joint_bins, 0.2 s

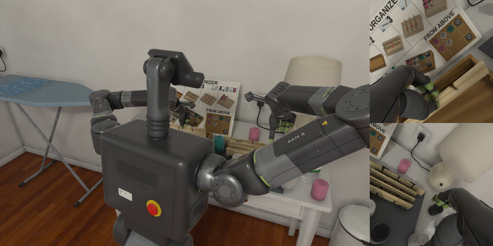R joints -3 132 28 129 94 -51 65, 438 -240 233, 0 0 -100, 100 0 0, 96, tips 15 -12 123, 21 106 124, 4 106 125, -13 107 122, -28 104 102. L joints 97 55 -83 122 55 -85 73, 507 209 120, 1 3 -100, -99 -10 -2, 0, tips 15 -39 124, 25 -53 125, 7 -52 124, -10 -43 55, -22 -42 51. Torso joints 181. Camera -417 -391 738, 74 47 -48, 52 -85 -4

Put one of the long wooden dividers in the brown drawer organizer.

128 128 128 128 128 128 128 255 128 128 128 128 128 128 128 128 128 128 128 128 128 128 128 126 130 128 129 126 131 130 0 128 128 128 128 128 128 128 128 128 128 128 128 128 128 128 128
